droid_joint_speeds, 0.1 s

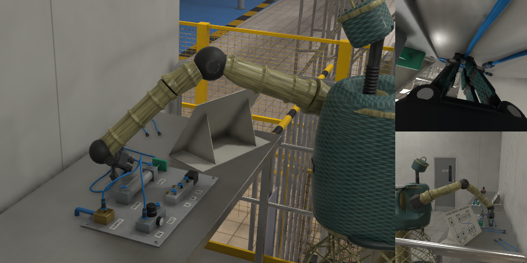R joints 114 -7 10 67 -51 -87 -37, 859 -229 31, -25 -78 -58, 95 -31 0, 13. Torso joints 639. Base. Camera 526 1764 1036, 3 -92 -40, -100 -5 3

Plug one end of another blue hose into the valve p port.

[0.00, 0.00, 0.00, 0.00, 0.00, 0.00, 0.00, 1.00, 0.000, 0.000, 0.000, 0.00]
